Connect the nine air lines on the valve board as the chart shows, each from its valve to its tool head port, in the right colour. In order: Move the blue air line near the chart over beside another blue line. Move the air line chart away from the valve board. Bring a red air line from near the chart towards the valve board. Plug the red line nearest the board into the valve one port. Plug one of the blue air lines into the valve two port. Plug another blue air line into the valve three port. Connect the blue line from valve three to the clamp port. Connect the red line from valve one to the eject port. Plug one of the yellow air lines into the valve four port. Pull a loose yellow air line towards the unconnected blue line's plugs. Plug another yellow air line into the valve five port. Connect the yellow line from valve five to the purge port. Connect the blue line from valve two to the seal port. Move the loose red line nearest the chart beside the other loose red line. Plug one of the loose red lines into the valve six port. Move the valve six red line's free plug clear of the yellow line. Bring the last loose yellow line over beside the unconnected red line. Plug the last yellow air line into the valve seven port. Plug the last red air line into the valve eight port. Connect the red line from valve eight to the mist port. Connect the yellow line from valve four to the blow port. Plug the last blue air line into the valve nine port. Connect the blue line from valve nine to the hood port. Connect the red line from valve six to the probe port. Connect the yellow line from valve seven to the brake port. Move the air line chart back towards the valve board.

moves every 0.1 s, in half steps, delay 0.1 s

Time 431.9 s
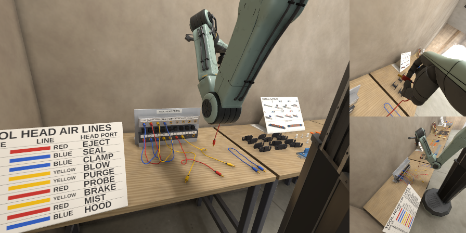C519 R553507450523594527577466554001t523541628i525568631m508554575r487552567e537531368

R457512409506504478500
R458512416508502479500
R462514422507500481500
R465516426509498482500
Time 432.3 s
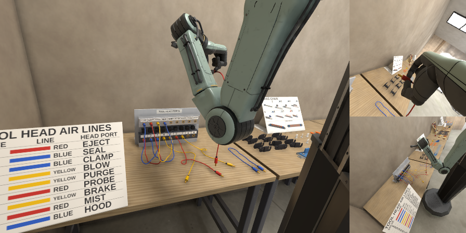C519 R544509431538587533571450550001t523541628i525568631m508554575r487552568e537536348

R467520434510496485500
R472524442508492488500
R476528453505490494500
R480530464503492499500
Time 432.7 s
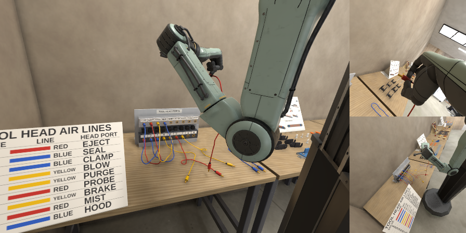C519 R537512417545579541563439548001t523541628i525568631m508554575r487552568e547538334

R482534478500492504500
R485534490497492512500
R488534506492494516500
R490534522489496519500
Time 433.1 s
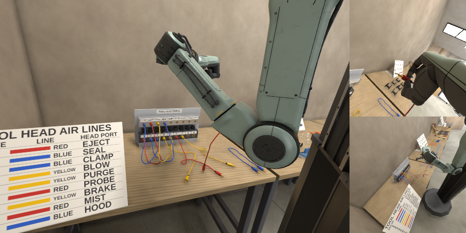C519 R533520413538582543563443552001t523541628i525568631m508554575r487552568e554537329

R491534542487498523500
R489534561485498526500
R488538576484498528500
R488542590484498528500
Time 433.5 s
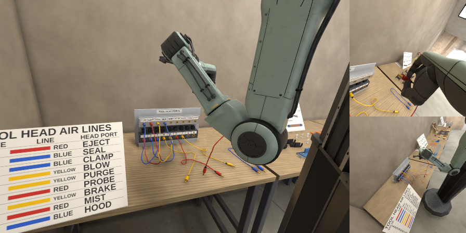C519 R530528423522591534571461558001t523541628i525568631m508554575r487552568e549538331

R491548598485500526500
R491552602486500524500
R493560599487498523500
R494570590487498523500
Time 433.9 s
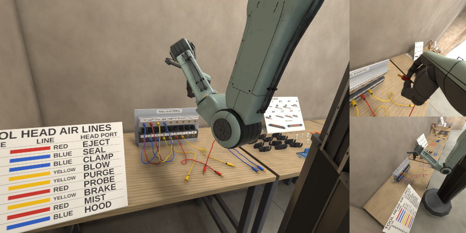C519 R527540445503597522577483562001t523541628i525568631m508554575r487552568e540537345

R501578572488498521500
R511582552490498517500
R518586528490500515500
R523586509491502514500
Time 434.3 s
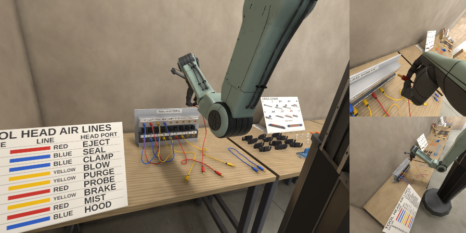C519 R528558459488599512577501563001t523541628i525568631m508554575r487552568e539535354

R524576496492500512500t501505498
R524562487492500512500
R520546485493502510500
R513530486494502508500
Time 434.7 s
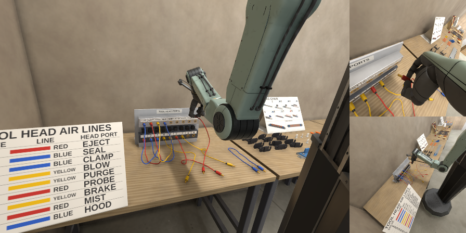C519 R532573458479598505577514562001t523541628i525568631m508554575r487552568e543536352

R508514493497500505500
R504506497
hold
hold
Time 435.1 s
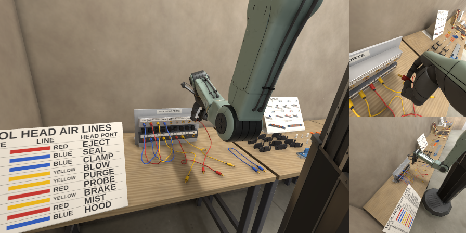C519 R534576456476597503577517562001t523541628i525568631m508554575r487552568e544536350

hold
hold
R498516504496504503500
R497534507492510507500
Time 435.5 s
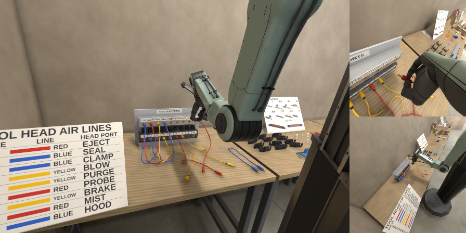C519 R534577456476597503577518561001t523541628i525568631m508554575r487552568e544536350

R496554513489518513500
R496570518489522515500
R494584522485526517500
R494590522484528519500
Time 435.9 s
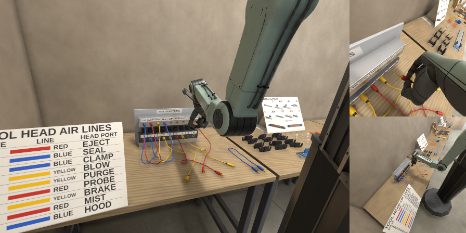C519 R532590459466594499582530548001t523541628i525568631m508554575r487552568e543535356

R494584522485528517500
R492576521486526515500
R494556522489522513500
R496536518493518510500
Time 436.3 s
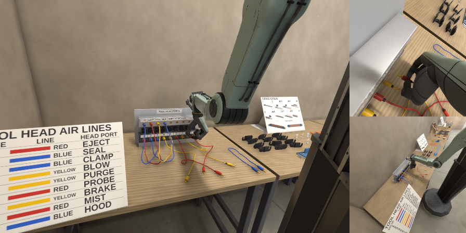C519 R530608464453588496585546526001t523541628i525568631m508554575r487552568e543531369

R497518516496510505500
R496506513
Ri501494496
R499498502502500501500
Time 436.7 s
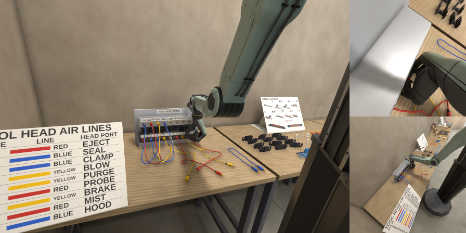C519 R529612468450586496584550519001t523541628i525568631m508554575r487552568e542528376

hold
R500500500
hold
R498500504
R499500506
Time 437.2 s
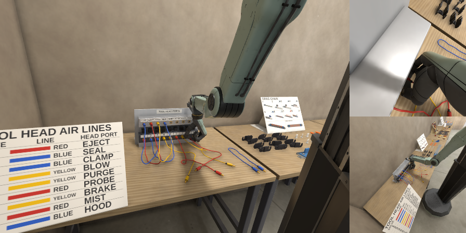C519 R529612468449586497584550519001t523541628i525568630m508554575r487552568e542528376

R499500506
R499500506
R498500508
R497498505
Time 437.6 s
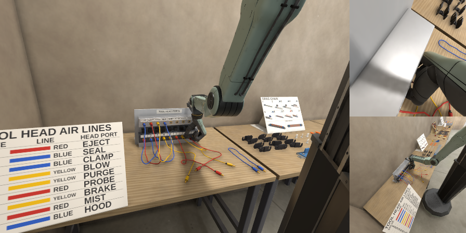C519 R528612469449586497584550519001t523541628i525568630m508554575r487552568e542527378

R498498504
hold
hold
R498500504
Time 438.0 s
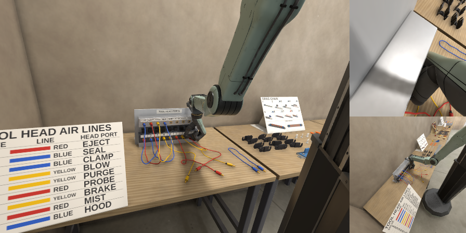C519 R528612470449586497584550519001t523541628i525568630m508554575r487552568e542527379

R497500505t501510496i501490495m500500502r500500501
R497498507t502517492i503484491r500499501
R495498506500498500500t503519490i504482489m500500501r500500501
R494498508t503519490i504481489
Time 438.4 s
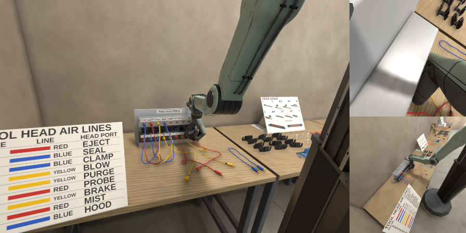C519 R528612471449586497584550519000t522542628i525568630m508554577r487551568e542526380

R495498511m500500499r500501499
R495498511
R493498510
R493496510
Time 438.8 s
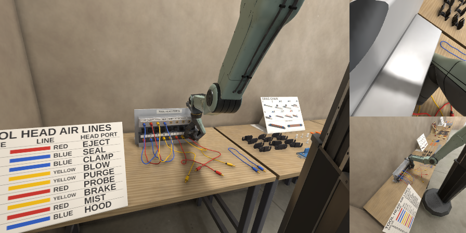C519 R528612472449586496584550519000t522543628i525568630m508554576r487552568e542526381

R492496512
R491498514
R490498515
R490496517
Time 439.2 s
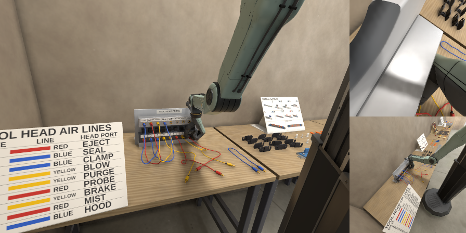C519 R527612472449586496584550519000t522543628i525568630m508554576r487552568e541525382

R491496518
hold
R492496512
hold
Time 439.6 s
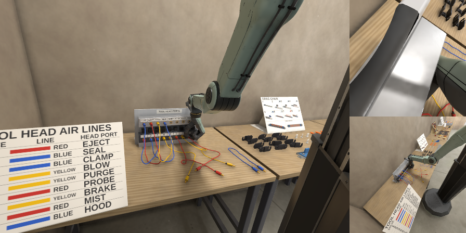C519 R527612473449586496584550519000t521543628i524568630m508554576r487552568e541524383

hold
R496498505t502509496i502489495
R501498498t499500500i500499500
Rt500499500i500501500
hold
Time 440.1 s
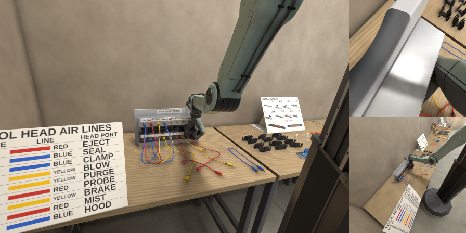C519 R527612473449586497584550520001t521542629i524569631m508554576r487552568e541525382

R499500497t500500499i500500499
Rt500499499i500500499
Rt500495500i500504499m500500501r500500501
R501498498t500492501i499507499m500499506r500498505
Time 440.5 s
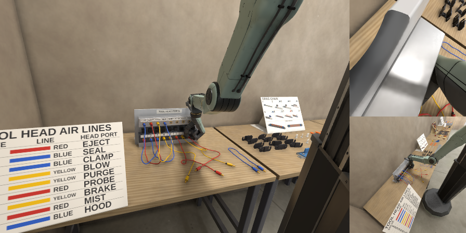C519 R527612473449586496584550520003t521541628i524571631m508554576r487552568e541525382

R509488495t501495501i499507500m500500507r500499506
R518476491t501499500i500503500m500500507r500499506
R523468489m500500507r500499506
R523462484502500501500t500501500i500499500m500499506r500498505
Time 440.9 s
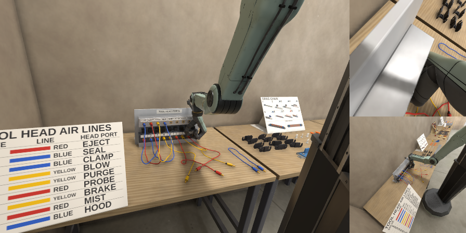C519 R530608472449586496584550520011t522536628i524578630m508553584r487551574e542526380

R519458469504498500500r500498504
R512452457506498501500
R507446444505498503500r500500502
R507444439505498503500m500500501r500500501
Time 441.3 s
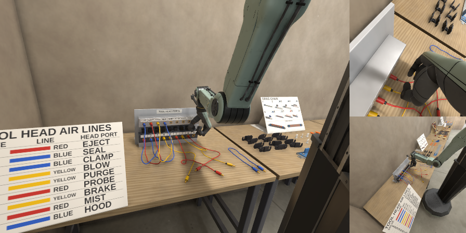C519 R533598464449586500584550522010t522536629i523577630m508552589r487548579e544531370

R505456452505498503500
R502470468
R501486485
R500496496499500502500
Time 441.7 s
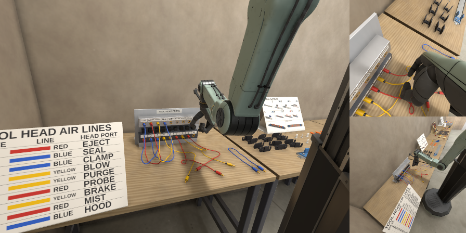C519 R534589455448586502583550525009t522536629i523577630m508552590r487548580e546535357

hold
hold
R500504491503490499500
R502508481507476499500
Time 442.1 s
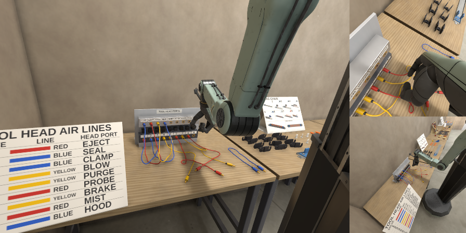C519 R534589455448585502583550526009t522536629i523577630m508552590r487548580e546535356

R503512470511462501500
R505514462513452500500
R506516454516446499500
R506518450517444497500
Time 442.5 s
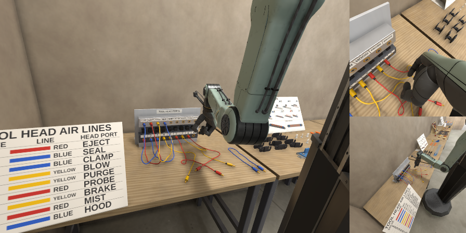C519 R535592447449586492570546554009t522536629i523577630m508552590r487548580e547537347

R506520450517442497500
R504520451517442497500
R502518450519444498500
R502518450519444498500
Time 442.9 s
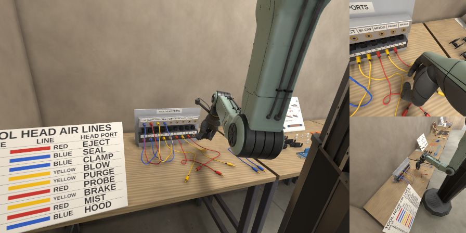C519 R537596436457589483539535585009t522536629i523577630m508552590r487548580e547538333

R503518453518446495500
R502518454518448495500
R499522455518448495500
R499524455518448495500
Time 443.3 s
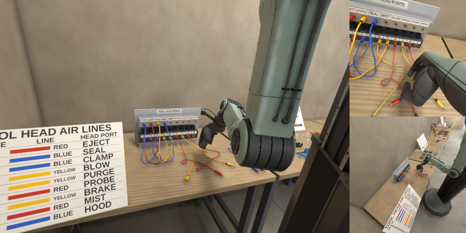C519 R537600425468593480501522598009t522536629i523577630m508552590r487548580e546537323

R499524460518448495500
R499528464519448493500
R498532468519448493500
R497536474518450495500
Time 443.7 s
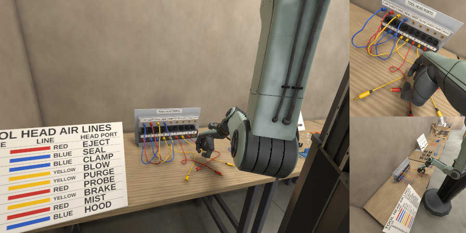C519 R538606416480597484463508593009t522536629i523577630m508552590r487548580e543536318

R499536484515456496500
R499526493512466497500
R499516497508478497500
hold
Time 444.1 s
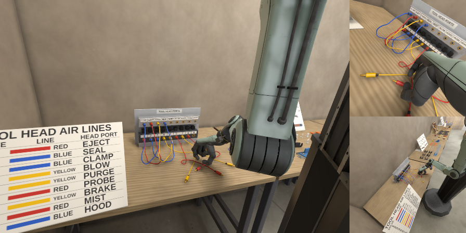C519 R537613414487599490437500578009t522536629i523577630m508552590r487548580e543537319

R500500500500498500500
hold
hold
R497512496
R495526493500498500500
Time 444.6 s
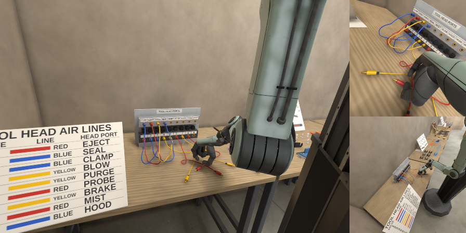C519 R537614413488599490435500576009t522536629i523577630m508552590r487548580e543537320

R493532492
R495530496
R497528496
R500524500
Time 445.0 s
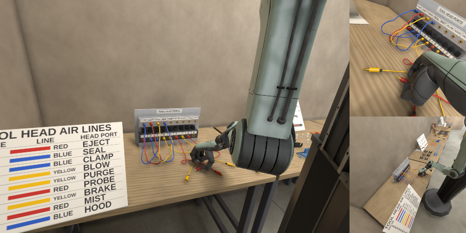C519 R536620412488599490435500576009t522536629i523577630m508552590r487548580e543537320

R500514500
hold
hold
Rt500503500i500497500
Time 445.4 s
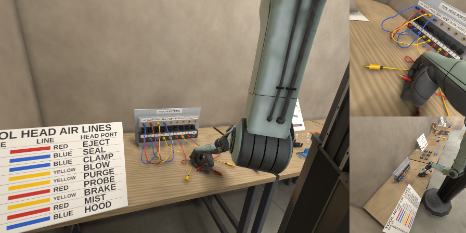C519 R536623412488599490435500576009t522536628i523577630m508552590r487548580e544537321

Rt500504500i500495500
hold
Ri500495500
Ri500495500
Rt500501500
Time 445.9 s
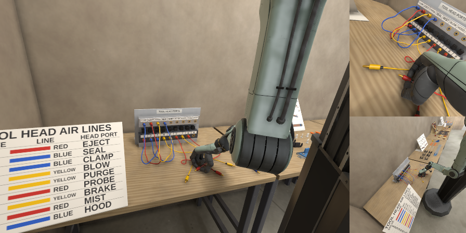C519 R536623412488599490435500576003t522540628i524572630m508552590r487548580e544537321

Rt500498500i500500499
Rt500501499i500499499m500500499r500500499
Rt501504498i501496498m500499496r500500496
Ri501495498
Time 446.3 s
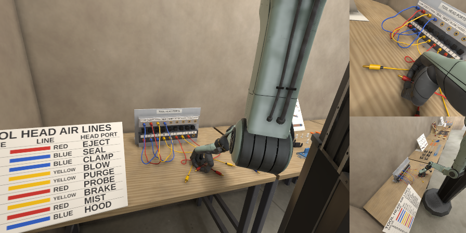C519 R536623412488599490435500576003t522539628i524570630m508552589r487548580e544537321

R500498500t501506498i501495498m500500496r500500496
R500492500i501495498m500500496r500500497
R500484500m500500496r500500497
R500478500m500500496r500500497
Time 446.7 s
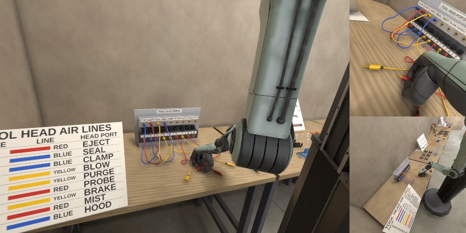C519 R536622412488599490435500576000t522541628i525569630m508552584r487549575e544537321

R500472500i501495498m500500496r500501497
R500468500m500500496r500501497
R500470500
R500476500m500501497r500501497
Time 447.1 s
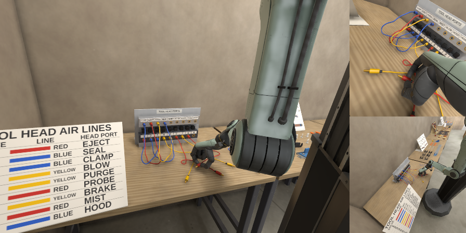C519 R536616412488599490435500576000t522541628i525568630m508552579r487549571e543537319

R500484500
hold
Rm500501499r500502499
R500500500
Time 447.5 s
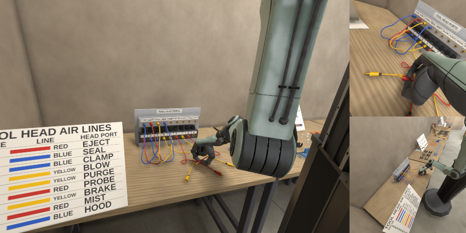C519 R536613412488599490435500576000t522541628i525568630m508553576r487550568e543537318

hold
R498494504498504499500
R497484507496512498500
R489472513494522499500
R483460521491532500500
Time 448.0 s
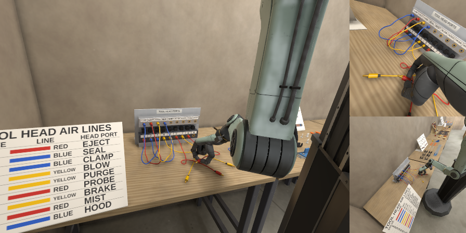C519 R536611413488599489438501578001t522541628i525568630m508554576r487552567e543536318

R480454528489538499500
R476454533489540499500
R475454534491542500500
R474456536491544500500
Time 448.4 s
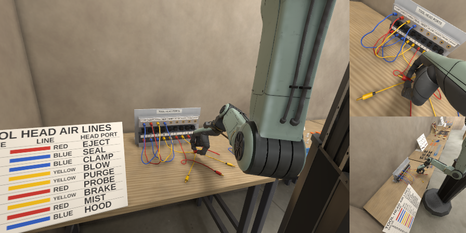C519 R531602418485598485462509592001t522541628i525568630m508554576r487552567e545536316

R471458537494542499500
R469458536494542499500
R468458538493544501500
R468456540496546500500
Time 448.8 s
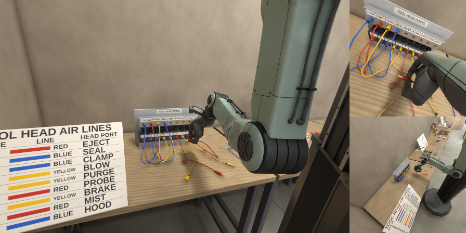C519 R525592426481597485494514599001t522541628i525568630m508554576r487552567e548537320

R466458539496548500500
R464456538496550500500
R462456537496550498500
R463458536498550499500
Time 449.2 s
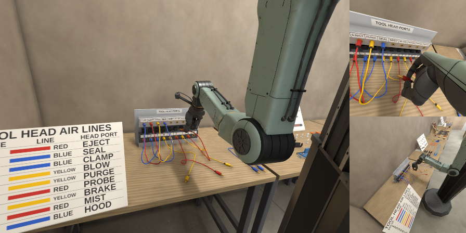C519 R517582435476596489530518594001t522541628i525568630m508554576r487552567e548538330

R463460536498548499500
R467462533499546497500
R468466529499542497500
R474472521499532497500
